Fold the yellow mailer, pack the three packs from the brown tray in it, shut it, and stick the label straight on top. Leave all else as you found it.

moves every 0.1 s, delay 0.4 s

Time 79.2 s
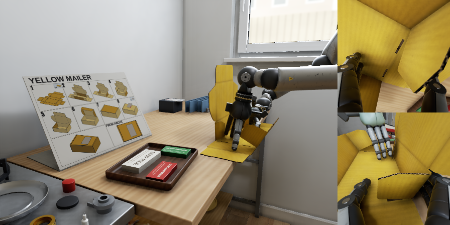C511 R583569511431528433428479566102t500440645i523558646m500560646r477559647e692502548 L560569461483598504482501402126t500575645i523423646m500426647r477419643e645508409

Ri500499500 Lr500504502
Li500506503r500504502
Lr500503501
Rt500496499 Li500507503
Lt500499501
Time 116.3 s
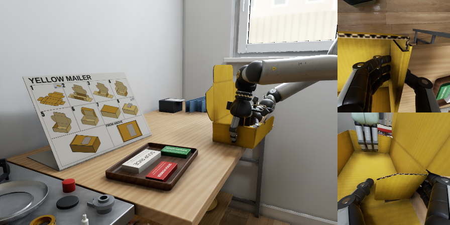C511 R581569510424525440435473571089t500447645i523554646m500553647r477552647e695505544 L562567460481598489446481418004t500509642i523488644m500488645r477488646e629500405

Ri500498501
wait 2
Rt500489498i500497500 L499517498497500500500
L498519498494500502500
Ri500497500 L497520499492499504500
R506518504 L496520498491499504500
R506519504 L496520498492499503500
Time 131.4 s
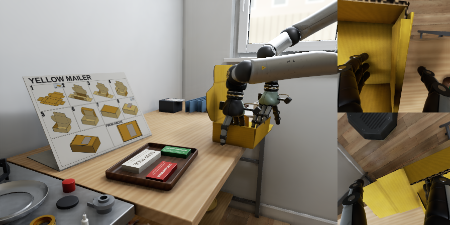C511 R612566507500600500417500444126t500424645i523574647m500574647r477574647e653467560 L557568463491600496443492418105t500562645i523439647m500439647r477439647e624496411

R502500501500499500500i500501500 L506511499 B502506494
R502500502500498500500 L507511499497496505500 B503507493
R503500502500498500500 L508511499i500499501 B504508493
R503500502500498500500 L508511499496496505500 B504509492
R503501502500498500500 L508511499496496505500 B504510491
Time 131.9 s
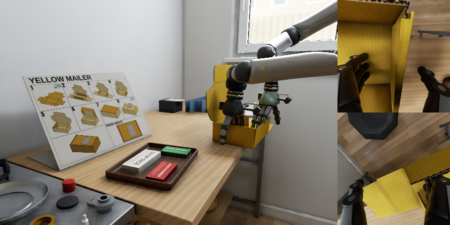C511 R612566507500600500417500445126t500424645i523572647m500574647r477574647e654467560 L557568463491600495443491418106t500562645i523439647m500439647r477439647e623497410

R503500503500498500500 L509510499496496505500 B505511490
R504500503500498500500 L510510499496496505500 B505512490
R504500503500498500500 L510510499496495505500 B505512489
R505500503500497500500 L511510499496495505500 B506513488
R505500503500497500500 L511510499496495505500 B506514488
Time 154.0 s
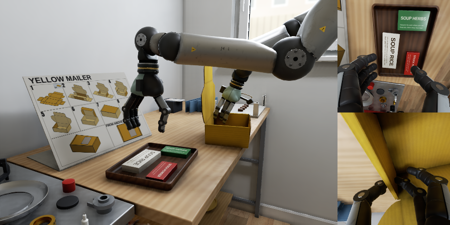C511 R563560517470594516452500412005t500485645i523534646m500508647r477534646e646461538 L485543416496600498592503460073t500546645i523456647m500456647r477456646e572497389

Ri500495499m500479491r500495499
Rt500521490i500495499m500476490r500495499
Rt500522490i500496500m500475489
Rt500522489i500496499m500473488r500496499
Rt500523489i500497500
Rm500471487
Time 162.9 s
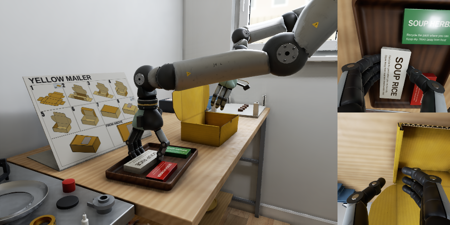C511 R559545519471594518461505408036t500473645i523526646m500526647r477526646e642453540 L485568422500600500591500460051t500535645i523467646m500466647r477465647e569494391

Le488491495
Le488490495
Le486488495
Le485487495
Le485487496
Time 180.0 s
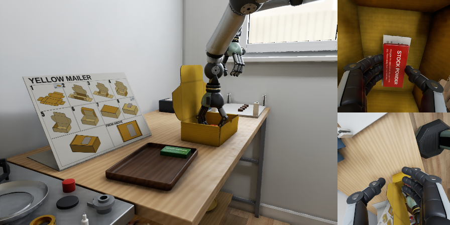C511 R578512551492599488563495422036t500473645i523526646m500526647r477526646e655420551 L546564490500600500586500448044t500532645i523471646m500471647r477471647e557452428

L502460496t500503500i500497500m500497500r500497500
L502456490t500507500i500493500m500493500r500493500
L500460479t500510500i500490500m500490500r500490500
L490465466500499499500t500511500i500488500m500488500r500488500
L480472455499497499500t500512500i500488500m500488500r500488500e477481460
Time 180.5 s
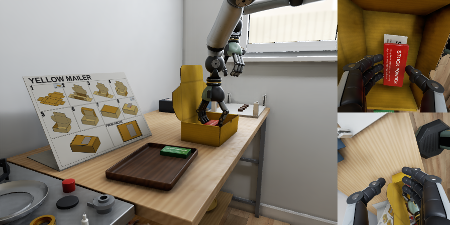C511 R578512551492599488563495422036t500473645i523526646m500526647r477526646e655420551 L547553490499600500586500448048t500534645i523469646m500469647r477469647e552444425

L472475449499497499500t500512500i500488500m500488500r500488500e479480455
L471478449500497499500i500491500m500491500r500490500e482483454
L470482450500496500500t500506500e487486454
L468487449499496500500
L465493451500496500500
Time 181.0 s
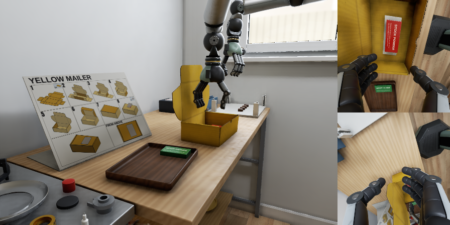C511 R578512551493599488563495422036t500473645i523526646m500526647r477526646e655421551 L539535471500600500587500451078t500549645i523453647m500453647r477453647e539432404

L464503453500496499500
L464516458499496500500e499505478
L466529464499495500500
L471541473500495500500
L478546482500496501500
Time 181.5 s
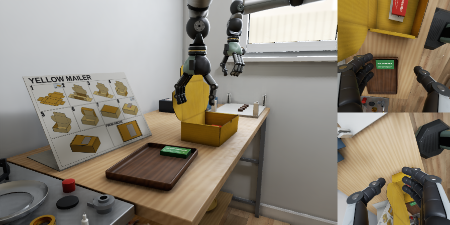C511 R578511551492599488563495422036t500473645i523526646m500526647r477526646e655421551 L520530445500600500590500457088t500554645i523448647m500448647r477447647e534428379

L489529491500498501500
hold
L502499500
hold
hold
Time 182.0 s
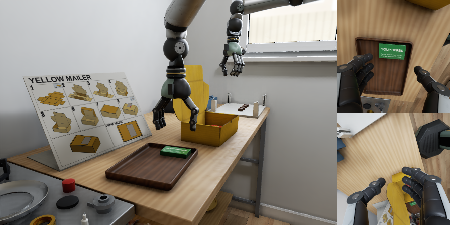C511 R578512551493599488563495422036t500473645i523526646m500526647r477526646e655420551 L506550432501600499593499464089t500554645i523448647m500448647r477447647e535438376

hold
L501508503t500501500i500499500m500498500
L501516507t500505500i500495500m500495500r500496500
L501518508500501500500t500506500i500493500m500494500r500494500
L502519508
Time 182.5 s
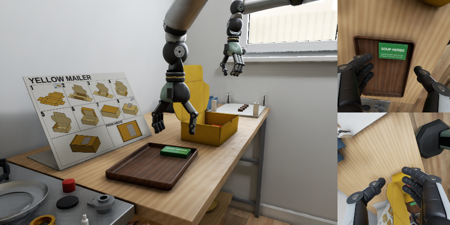C511 R578511551492599488563495422036t500473645i523526646m500526647r477526646e655420551 L506550432500600500593500464089t500554645i523448647m500448647r477447647e535438376

L501520504i500497500e504512515
L501521501e504512514
L500517500
L499513500
L499507500
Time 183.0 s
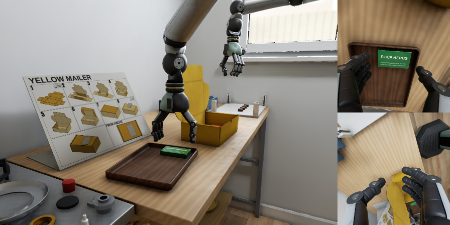C511 R578512551493599488563495422036t500473645i523526646m500526647r477526646e655420551 L506560436501600499593499463100t500559645i523441647m500442647r477442647e536444383

hold
L498503500
L495503501
L497504501
L501505499t500494501
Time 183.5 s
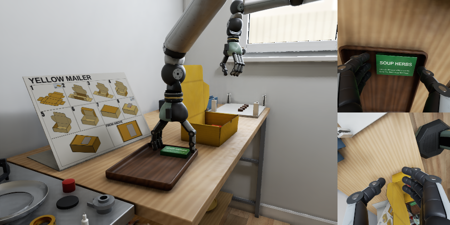C511 R578511551492599488563495422036t500473645i523526646m500526647r477526646e655420551 L505565436501600499593498463102t500562645i523441647m500442647r477441647e537448387

L503506498t500492502
L503507498t500491502
Lt500491502
Lt500490502
Lt500490502
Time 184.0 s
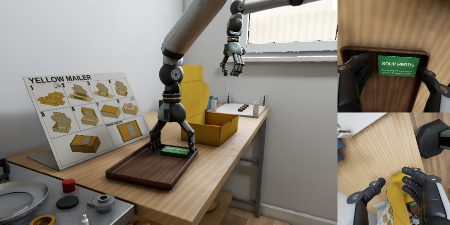C511 R578511551492599488563495422036t500473645i523526646m500526647r477526646e655420551 L504566437502600499593497463106t500565644i523441647m500442647r477441647e538449389

L501507499t500489502
Lt500488503
hold
L501506499t500487503
L502500499
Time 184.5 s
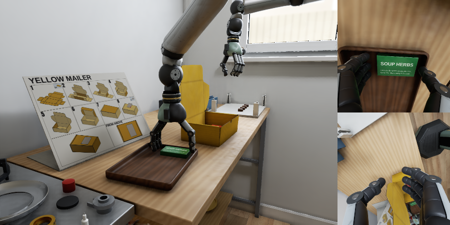C511 R578511551492599488563495422036t500473645i523526646m500526647r477526646e655420551 L505566436504600498593496463105t500564644i523441647m500442647r477441647e538449389

L502495498t500487502
L500495499
L499497500t500502500
L500500500t500507499
L501503499t500508499
L501503499t500506499
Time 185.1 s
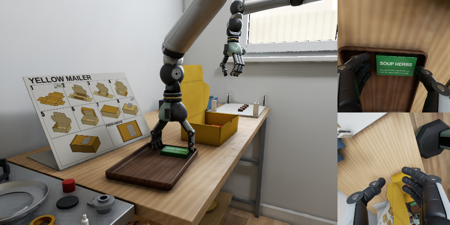C511 R578512551493599488563495422036t500473645i523526646m500526647r477526646e655420551 L505565436502600499593498463094t500554646i523441647m500442647r477441647e537448386

L500501500t500504499
L497500501t500503499
L496500501
L498499501
L500499500
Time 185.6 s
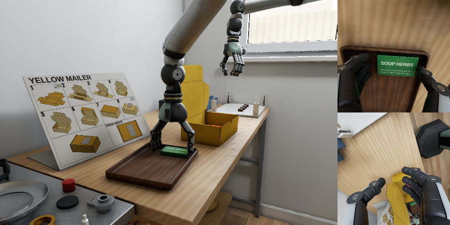C511 R578511551492599488563495422036t500473645i523526646m500526647r477526646e655420551 L505566436500600499593499463100t500560645i523441647m500442647r477441647e538448387

L502500499
L504502498t500499500
L503504498
L502504498
L502502499
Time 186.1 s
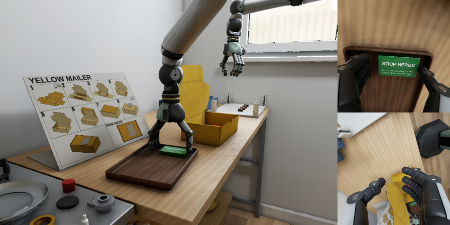C511 R578511551493599488563495422036t500473645i523526646m500526647r477526646e655420551 L503566437500600499593499463103t500562645i523441647m500442647r477441647e538449388

hold
hold
hold
Lt500496501i500503500m500502500r500502500
Lt500492501i500507500m500505500r500506500
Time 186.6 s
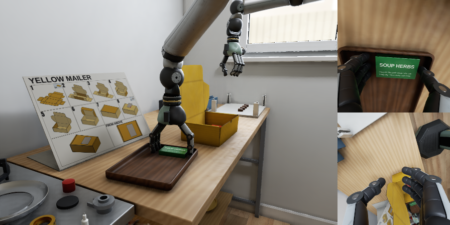C511 R578511551493599488563495422036t500473645i523526646m500526647r477526646e655420551 L504568437500600499593499463102t500562645i523441647m500442647r477441647e538450388

Lt500489501i500510500m500509500r500509500
Lt500489500i500510500m500510500r500510500
Lt500498500i500501500m500500499r500499500
Lt500494500i500502500m500501500r500501500
Lt500487500i500505500m500504500r500504500
Lt500486500r500506500
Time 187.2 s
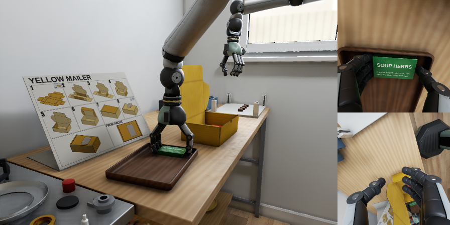C511 R578511551493599488563495422036t500473645i523526646m500526647r477526646e655420551 L504568437500600499593499463087t500554645i523449647m500449647r477449647e538450388

Lt500484499i500510500m500510500r500509500
Li500511500r500510500
Lm500510500
hold
hold
L501490499
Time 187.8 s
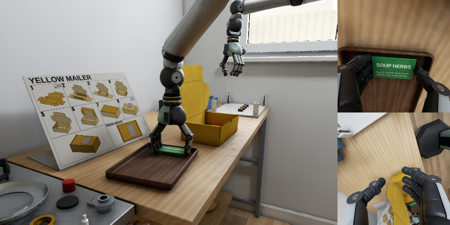C511 R578511551493599488563495422036t500473645i523526646m500526647r477526646e655420551 L504568437500600499593499463084t500552645i523450646m500450646r477450647e538450388

L501479499
L501466500e494477494
L503457499500501500500
L507449501500508500500
L514446503500516500500
L520445507500522499500
L524449510499525499500e498468499
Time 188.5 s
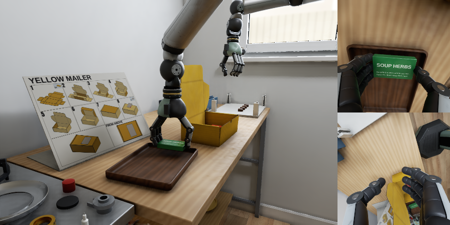C511 R578511551493599488563495422036t500473645i523526646m500526647r477526646e655420551 L504557437500600500593500463084t500552645i523450646m500450646r477450647e535441383

L531456517499529499500e500470508
L537465524499533499500
L540480531500534499500
L541494535500534499500
L539506538499534500500
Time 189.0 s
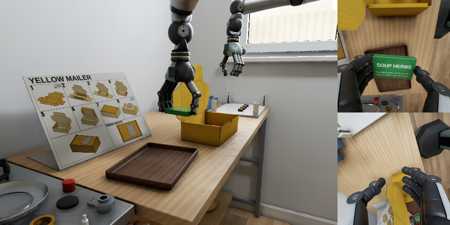C511 R578512551493599488563495422036t500473645i523526646m500526647r477526646e655421551 L513530440500600500574500433084t500552645i523450646m500450646r477450647e534423377

L537514541500534500500e509504549
L532521543500533499500e513507553
L527523544500531499500
L522525546500531500500
L516526545501530500500
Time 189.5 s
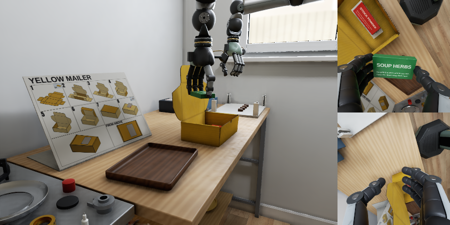C511 R578511551493599488563495422036t500473645i523526646m500526647r477526646e655420551 L534525459500600499519499402084t500552645i523450646m500450646r477450647e536420395

L510527539501526500500
L504527530501520500500
L500530516501511500500
L498533505e515523515
L498529499e511520509
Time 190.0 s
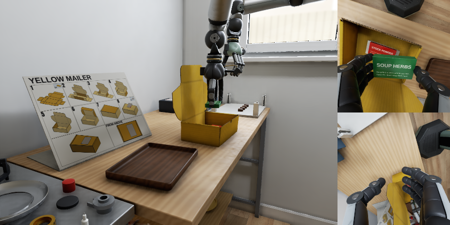C511 R578512551492599488563495422036t500473645i523526646m500526647r477526646e655420551 L546539484501600499461499408084t500552645i523450646m500450646r477450647e548429422

L499524498e508524504
L500518498e506523502
L500513498e506516502
L501507498
L501502498
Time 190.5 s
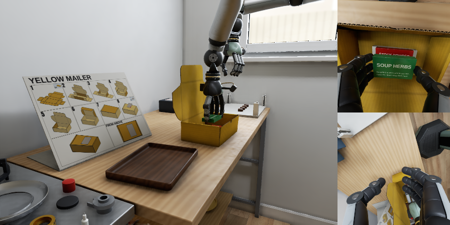C511 R578512551492599488563495422036t500473645i523526646m500526647r477526646e655420551 L546555491501600499448500415084t500552645i523450646m500450646r477450647e555441430

hold
hold
hold
hold
L500498498
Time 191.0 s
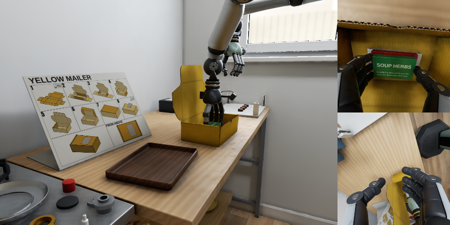C511 R578512551492599488563495422036t500473645i523526646m500526647r477526646e655420551 L546561490501600499448500414084t500552645i523450646m500450646r477450647e556445430

L499498497
hold
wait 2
R482498490500494500500e474495487 Lt500492500i500505500m500504500r500504500
R463498482500488500500e455491476 L501498498t500499500i500500501m500500501r500500501
R454497478500486500500e446495467 L501492497t500501500i500499500m500499500r500499500
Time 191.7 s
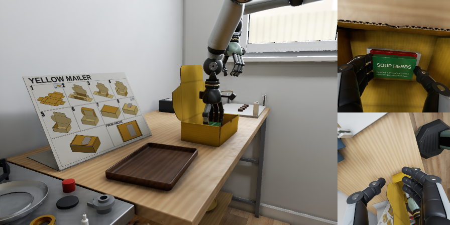C511 R578512551492599488563495422036t500473645i523526646m500526647r477526646e655420551 L546560490501600499448500414084t500552645i523450646m500450646r477450647e555444430

R456498479500487500500e448501463 L500483496
R456497480500487500500 L502468496t500501500i500499500m500499500r500499500
R461498482500488500500 L502457494500501501500i500499500m500499500r500499500
R477498487500492501500 L493452488501507500500t500505500i500495500m500495500r500495500
L481454481501513499500t500509500i500493500m500493500r500492500
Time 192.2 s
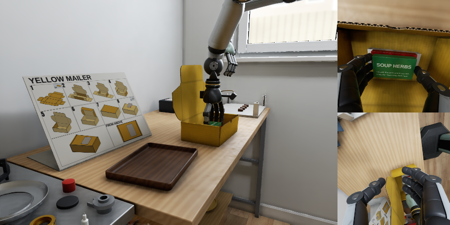C511 R563511545495599486575494434036t500473645i523526646m500526647r477526646e635418539 L546558490501600500448500414088t500554645i523448647m500448647r477448647e554442428

R502498500 L474455477501518499500i500493500m500493500
R503499500 L472456476502522499500t500505500e486464471
L469461473502525499500t500501500e489465470
L466465470502529499500
L468472471503532499500e492481470
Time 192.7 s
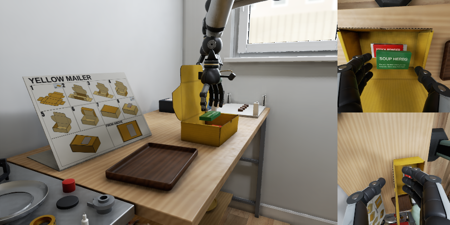C511 R549511539497599485584494445036t500473645i523526646m500526647r477526646e621420526 L540535484500600501437501422099t500559645i523443647m500443647r477442647e544424416

L471479473503533499500e494490476
L473485478503534499500e496496483
L476489484503534500500e497501490
L479491490503534500500e498506497
L480491495504535499500e500505505
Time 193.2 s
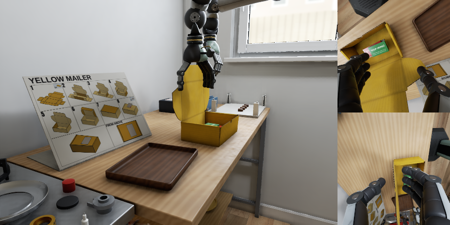C511 R549511539496599485583495445036t500473645i523526646m500526647r477526646e622420526 L523517470503600506406505465104t500561645i523440647m500440647r477440647e539409399

L482490501504535499500e503504515
L484489504503533500500e504506519
L492493503502520500500
hold
L502498500500501501500
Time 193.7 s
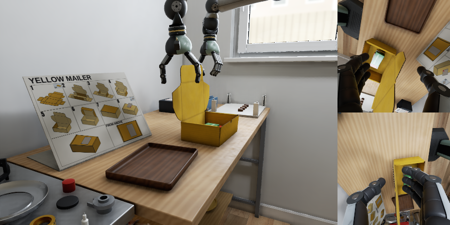C511 R549511539496599485583495445036t500473645i523526646m500526647r477526646e622420526 L509511463510599509405507530104t500561645i523440647m500440647r477440647e538410396

hold
L502499499
hold
R504500499
L502501500
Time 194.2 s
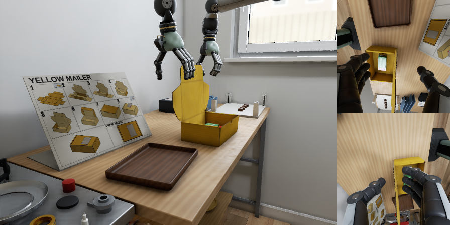C511 R549511539496599485583495445036t500473645i523526646m500526647r477526646e622420526 L506509465512599509415506553104t500561645i523440647m500440647r477440647e539410399

R504500500
hold
hold
hold
R501507497500498500500 L502506504t500496500i500503500m500503500r500502500
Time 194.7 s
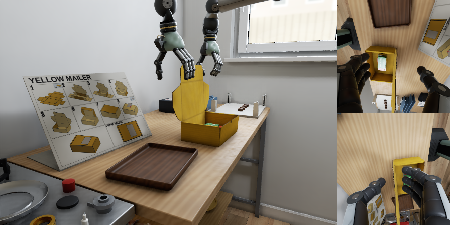C511 R549511539496599485583495445036t500473645i523526646m500526647r477526646e622420527 L506510465512599509415506552104t500561645i523440647m500440647r477440647e539411399

R499514495500496500500t500504499i500498500m500498500r500498500 L502513508500501500500t500492500i500506500m500506500r500505500
R498518494500496500500t500501500i500499500r500499500 L502517509t500489500i500509500m500509500r500509500
R499518495500497500500t500503500i500499500r500499500 L502517508500501499500t500490500i500511500m500511500r500511500
R501517495t500508498i500496499m500496499r500496499 L503517506i500511500m500511500r500511500
R502517494t500501500i500499500m500499500r500499500 L505518504t500495500i500512500m500511500r500511500
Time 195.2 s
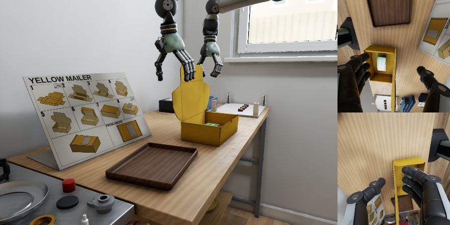C511 R549514538497599485585494448035t500473645i523526646m500526647r477525646e620422525 L506513467512599509415506553098t500558645i523443647m500443647r477442647e539413402

R502518494500500500500t500498500 L506518502500500501500t500495500i500512500m500511500r500511500
R502516495 L505516502t500494500i500512500m500512500r500511500
R502509496m500501500 L504510501t500492500i500512500m500512500r500512500
Lt500491500i500512500m500512500r500512500
L502499499t500491500i500506500m500511500r500512500
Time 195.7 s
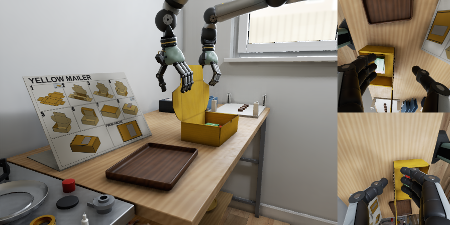C511 R547524536498599484586494450028t500477644i523523646m500523646r477523646e617429521 L507523470513599508416507554072t500549645i523459647m500458647r477458647e540420407

R504499498 Lt500490500i500505500m500505500r500506500
Lt500489500i500504500m500504500r500505500
Lt500488500
Lt500497499i500503499m500503499r500504499
Lt500499500i500501500m500501500r500501500
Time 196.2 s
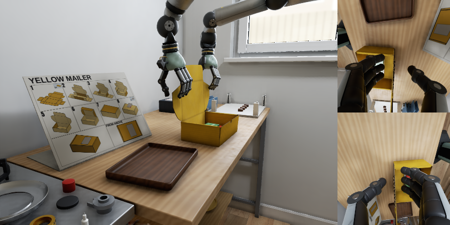C511 R547527535498599484586494450032t500474644i523524646m500524646r477523646e617430520 L508526471513599508416506554045t500538645i523473647m500474647r477474647e540422407

Lt500498500
Lt500497500i500501500m500501500r500501500
Lt500491498i500504499m500504499r500504499
R504499498 L502498499t500498500i500499500m500499500r500499500
Lt500499500i500499500m500499500
R504499499
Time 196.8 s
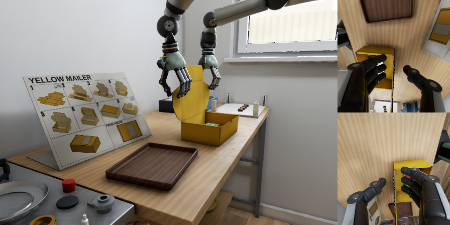C511 R547527535498599484586494450032t500474644i523524646m500524646r477523646e617430520 L508526471513599508416506554034t500529645i523476647m500477647r477477647e540422407

Lr500499500
hold
Rt500502500i500497500m500497500r500497500 Lt500497500i500503500m500503500r500504500
Rt500504500i500496500m500495500r500496500 Lt500496500i500504500m500504500r500505500
Ri500496500r500496500 Li500504500m500504500r500505500
Rt500504500i500496500m500495500r500496500 Lt500496500i500504500m500504500r500505500
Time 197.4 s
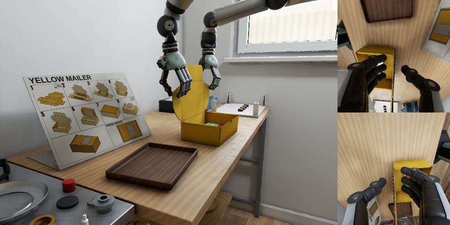C511 R547527535498599484586494450032t500474644i523524646m500524646r477523646e617430521 L508525471513599508416506554031t500525645i523476646m500477646r477476647e540422407

Rt500504500i500496500m500495500r500496500 Lt500496500i500504500m500504500r500505500
Ri500496500m500495500r500496500 Lt500496500i500504500m500504500r500505500
Rt500503500i500496500m500495500r500496500 Lt500496500i500504500m500504500r500505500
Rt500503500i500496500m500495500r500496500 Lt500496500i500504500m500504500r500505500
Rt500503500i500496500m500495500r500496500 Lt500496500i500504500m500504500r500505500
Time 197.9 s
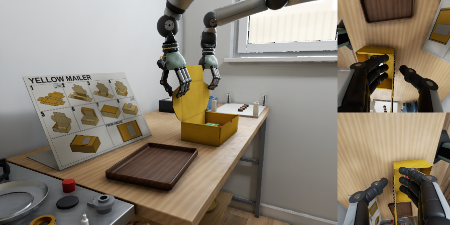C511 R547527535498599484586494450021t500479644i523518646m500517646r477518646e617430521 L508525471513599508416506554021t500521644i523482646m500482646r477483647e540422407

Rt500503501i500496500m500495500r500496500 Lt500496500i500504500m500504500r500505499
Rt500503501i500496500m500495500r500496500 Lt500496500i500504500m500504500r500506499
Rt500504500i500496500m500495500r500496500 Lt500496500i500504500m500505500r500505500
Rt500505500i500495500m500495500r500496500 Lt500496500i500505500m500505500r500504500
Rt500505500i500495500r500496500 Lt500496500i500505500m500505500
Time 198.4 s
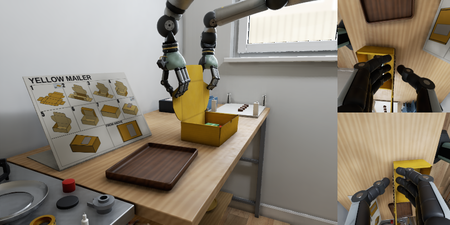C511 R547527535498599484586494450010t500483644i523513646m500510647r477512646e617430521 L508525471513599508416506554010t500515644i523487646m500488646r477490647e540422407

Rt500505500i500495500r500495500 Lt500501500i500505500m500504500r500500499
Rt500502499i500499500m500498499r500499500 Lt500497499i500501499m500501499r500502499
Rt500508496i500497498m500494497r500498498 Lt500491496i500503498m500503498r500505498
Rt500513493i500494497m500491496r500495497 Lt500485493i500505497m500505497r500508497
Rt500514493i500493497m500491496r500494497 Lt500485493i500506497m500506497r500508497
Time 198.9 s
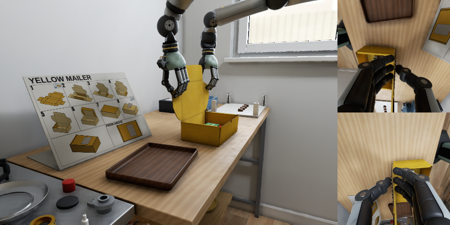C511 R547527535498599484586494450000t500488645i523507647m500506647r477507646e617430521 L508525471513599508416506554001t500512645i523493647m500493647r477494647e540422407

Rt500514493i500493497m500490496 Li500507497m500507497r500509496
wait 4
R505499498500506500500 L504498499500494500500
R508499495501516500500 L507498497499484501500
R511498493501523500500 L510498495499477502500
R512498492501526500500 L512498495499474502500
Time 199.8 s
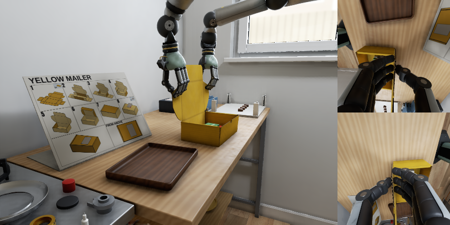C511 R547527535498599484586494450000t500489644i523506646m500505647r477505645e617430521 L508525471513599508416506554000t500510644i523494646m500494646r477495646e540422407

R511498491501526500500 L513499496499474502500
R509498491502525501500i500496498r500493497 L512499496500475502500i500504498
R507499490502525502500 L512499498501475502500
R507499489501526502500 L513500498500474502500
R507499489501526502500i500498499r500491496 L514500499501474503500
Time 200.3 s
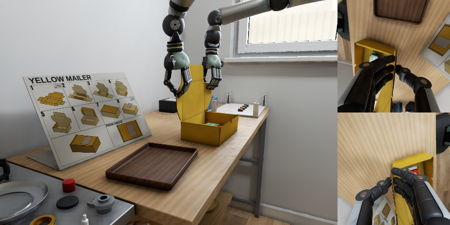C511 R551527532493599488563495423000t500489644i523504645m500505647r477507646e627430532 L512525469507599511402505521000t500510644i523495646m500494646r477494646e537423398

R507499489501526502500 L514500500501475503500e499504497
R506500488501526503500 L514501501502475503500e499503500
R505500488501525504500 L513501502502475503500
R504500487501525504500 L513501501503474503500
R504501487501526504500 L514502502504474504500
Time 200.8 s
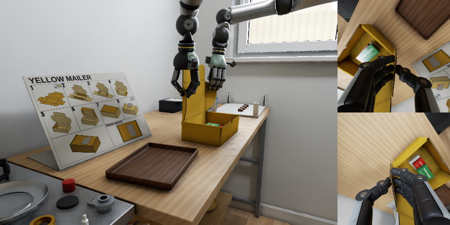C511 R554527527486599496520499402000t500489644i523503645m500505647r477507646e635434539 L518525469497599513404500473000t500510644i523495646m500494646r477494646e535425392

R503501487501526505500 L513502503504474504500
R503501488501526506500 L513503503504475503500
R503501488500526507500e497507497 L513503504505475504500
R503502488500526507500 L512503504506474504500e502509509
R506504489503520510500 L514506500508480507500e502508506
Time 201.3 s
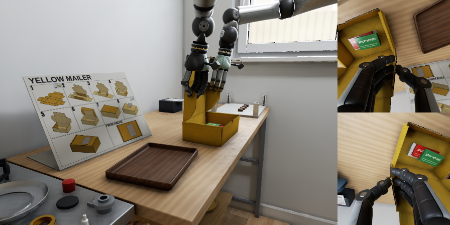C511 R556528521480598507473501404000t500489644i523503645m500505647r477507646e637439540 L524526470484598514427498431000t500510644i523495645m500494646r477494646e535428391

R512509489508510514500 L516511494509490514500
R518514489512503517500i500499500m500490495 L519516489509497519500
R519517489514501518500 L518519488509500521500
R517518490514501518500 L516521489508500521500
R515520490514501518500e505517497 L514523490508499521500
